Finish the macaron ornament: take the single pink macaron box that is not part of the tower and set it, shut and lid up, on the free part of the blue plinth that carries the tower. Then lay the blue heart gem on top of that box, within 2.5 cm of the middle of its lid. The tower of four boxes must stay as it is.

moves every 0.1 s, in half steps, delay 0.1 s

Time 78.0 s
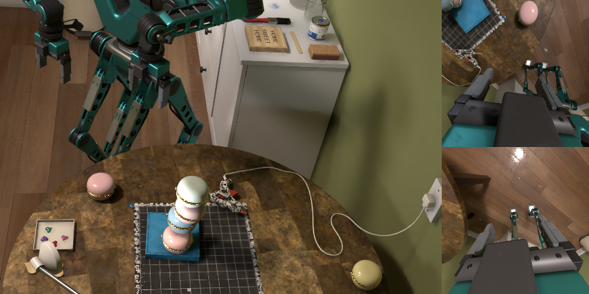C542 R412789636500600500422500562094e365726692 L485762586501600500422500562094e546706628

hold
L502500498
L510504492498498502500
L520512482497494503500
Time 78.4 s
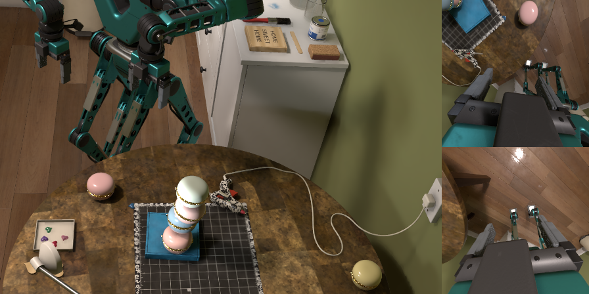C542 R412789636500600500422500562094e365726692 L485762586501600500422500562094e546706628

L533520472494490507500
L543530464492486508500
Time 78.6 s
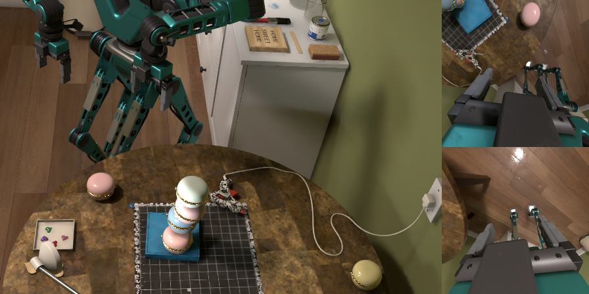C542 R412789636500600500422500562094e365726692 L488763584499600499420500560094e548708629

L548542459492486510500e538554506
L546556457493486511500
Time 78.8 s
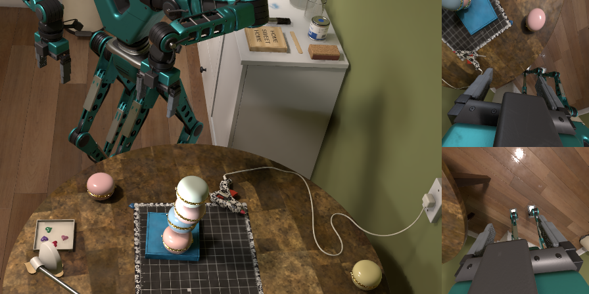C542 R412789636500600500422500562094e365726692 L492766580496600496417499556094e552713629

L538572457493488511500e529582498
L521584460494492509500e520594492
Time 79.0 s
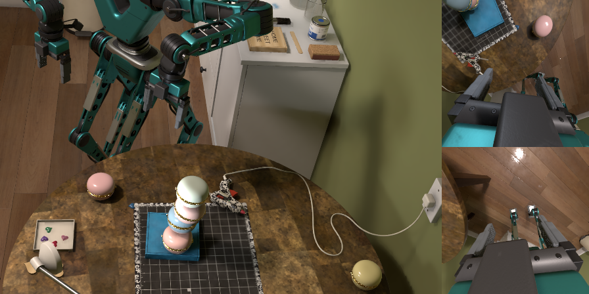C542 R412789636500600500422500562094e365725692 L498772575492599493414496552094e556720630

L500592465494496509500e507598487
L474596470492502508500e494600482
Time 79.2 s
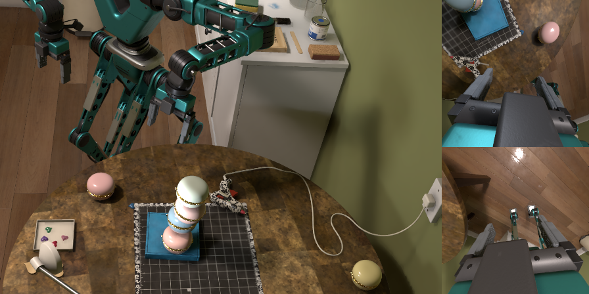C542 R412789636500600500422500562094e365725692 L500782570488599491413494549094e558731629

L450592475490508506500e477596474
L427584478491512504500e463584471
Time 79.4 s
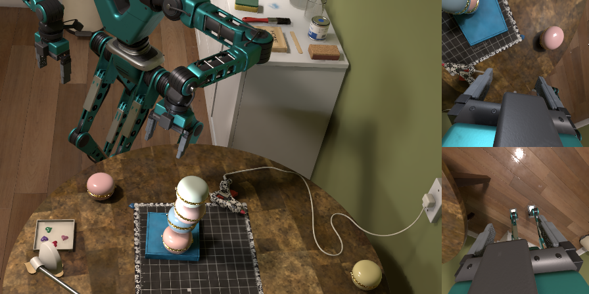C542 R412789636500600500422500562094e365726692 L498793567484598488413492550094e558743627

L408568482489516504500
L402556489487520503500e446562467
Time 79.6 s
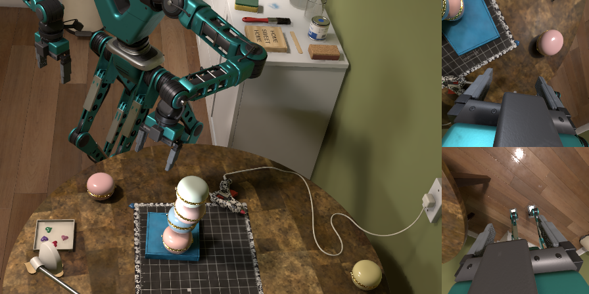C542 R412789636500600500422500562094e365726692 L490802564482597486416492554094e554752624

L403540493487520503500e447542470
L409524494485518501500e446530474
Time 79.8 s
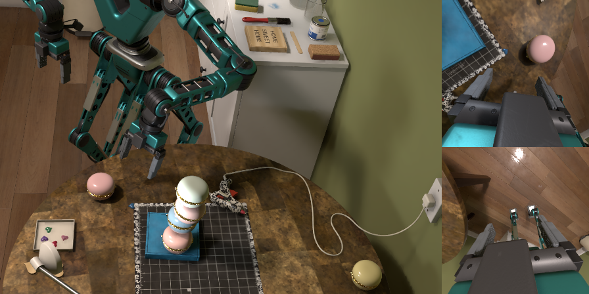C542 R412789636500600500422500562094e365726692 L479809563479596483420494560094e547760620

L423514497488516499500
L443508500490512500500e467514484
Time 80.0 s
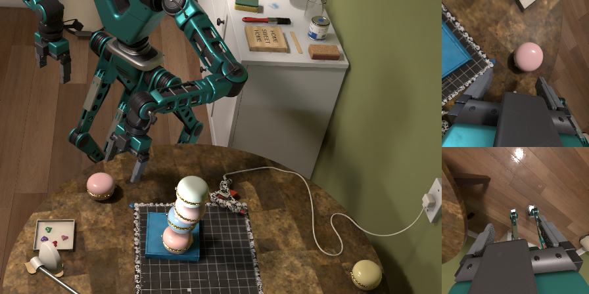C542 R412789635500600500422500562094e365725692 L468812562478595479425497566094e541764617

L465504500494508501500
L485500501
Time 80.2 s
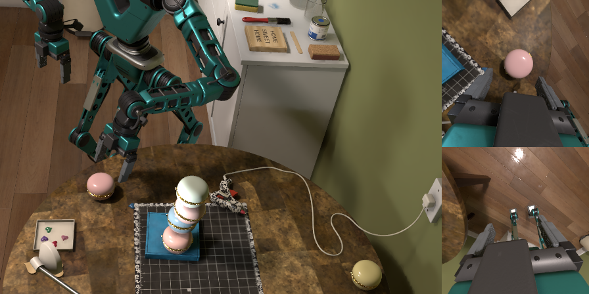C542 R412789636500600500422500562094e365726691 L462813562477595477428500570094e537766615

hold
L500500500
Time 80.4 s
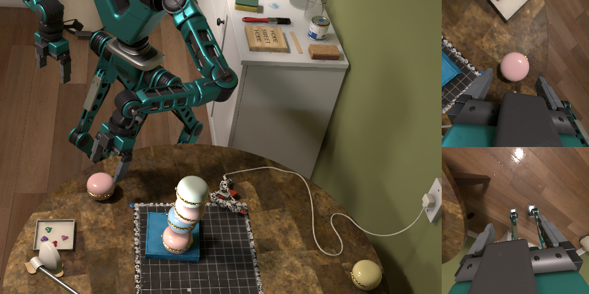C542 R412789636500600500422500562094e365726692 L460813562477594476430500571094e536766614

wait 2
L498506498
L497516495
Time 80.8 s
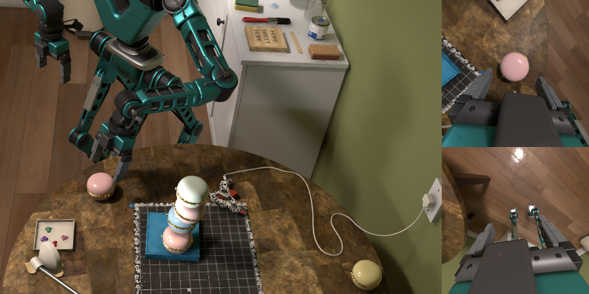C542 R412789636500600500422500562094e365726692 L460813562476594476429500571094e536766614

L492532492
L488548487
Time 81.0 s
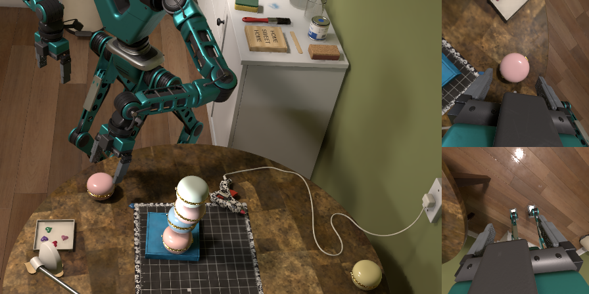C542 R412789636500600500422500562094e365726692 L459814562476594476429500571094e535767614

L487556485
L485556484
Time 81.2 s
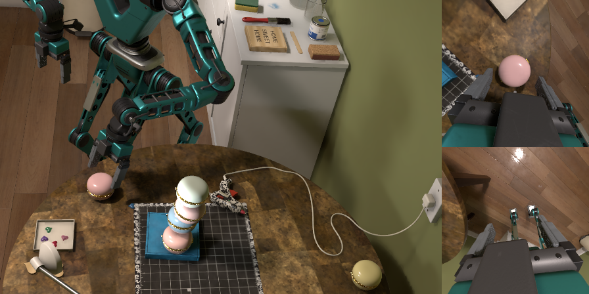C542 R412789636500600500422500562094e365726692 L458820560476594476430500571094e533769614

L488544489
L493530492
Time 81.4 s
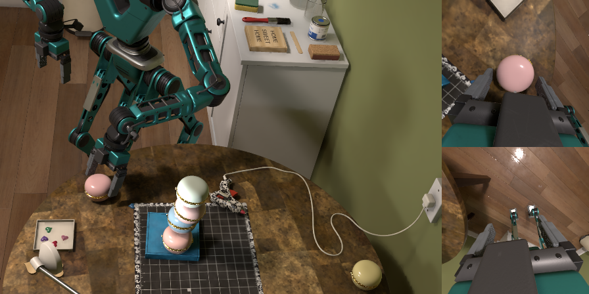C542 R412789636500600500422500562094e365726692 L456826559476594477430500571094e530772614

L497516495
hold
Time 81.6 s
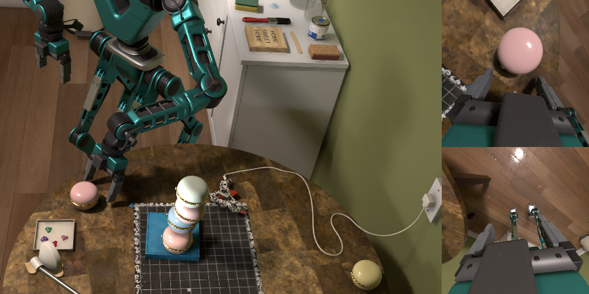C542 R412789636500600500422500562094e365726692 L456829558476594476429500571094e529774614

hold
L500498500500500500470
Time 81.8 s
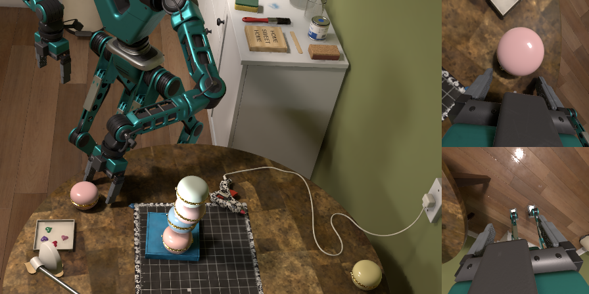C542 R412789636500600500422500562094e365726692 L455830557476594476430500571094e528774614

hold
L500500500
